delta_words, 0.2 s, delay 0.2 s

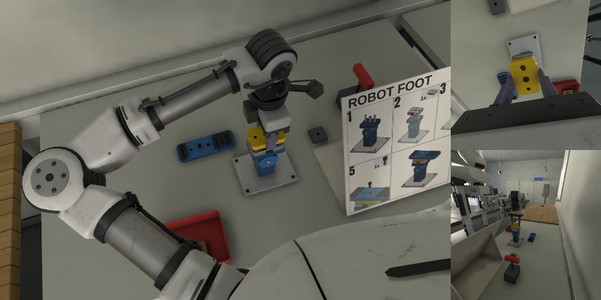R 41 611 393, 0 100 0, 29 0 -96, 47. Base. Camera 785, -7 86 50, 100 8 0

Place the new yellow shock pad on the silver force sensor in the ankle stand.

R down 16 close 10 B500500500
